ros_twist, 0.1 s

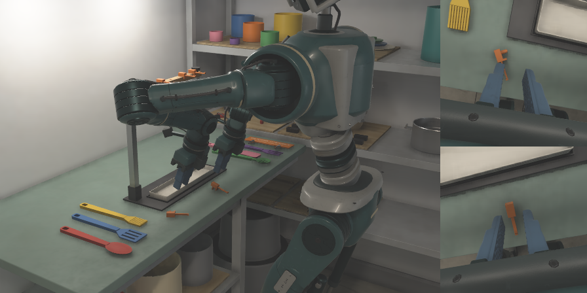R 358 -32 81, 36 0 -93, 2 -100 1, 26. L 358 174 103, 37 0 -93, 1 -100 0, 26. Base. Camera -462 1265 694, 50 -80 -33, -84 -54 0

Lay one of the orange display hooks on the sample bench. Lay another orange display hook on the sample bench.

right_twist: {linear: {x: 0.045, y: -0.040, z: 0.232}, angular: {x: 0.02, y: 0.12, z: 0.01}}
right_gripper: {position: 0.026}
left_twist: {linear: {x: 0.035, y: -0.046, z: 0.220}, angular: {x: -0.05, y: 0.06, z: 0.02}}
left_gripper: {position: 0.026}
cmd_vel: {linear: {x: 0.000, y: 0.000}, angular: {z: 0.00}}
